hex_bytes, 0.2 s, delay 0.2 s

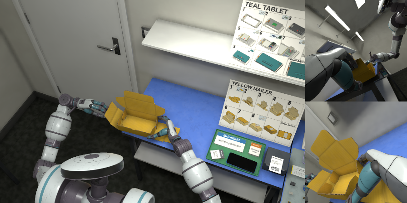R -91 1643 1081, -88 34 33, 35 0 94, 119, tips 21 -21 148, 29 132 152, 6 130 155. L -405 1622 1175, 80 55 -23, -53 84 15, 52, tips 21 -22 154, 30 -94 154, 6 -94 154. Base. Camera 2487, -5 79 61, 100 6 0

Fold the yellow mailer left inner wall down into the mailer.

8008008008008008000008008008008008008008008008008087558307CC7FF8028FE800800800800800800800800800800800800
